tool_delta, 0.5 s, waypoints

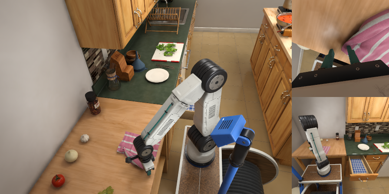R -74 990 522, 1 100 0, -42 0 91, 40. Camera 1924, -5 66 75, 100 8 0

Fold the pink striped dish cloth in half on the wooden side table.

R514537449500500516490
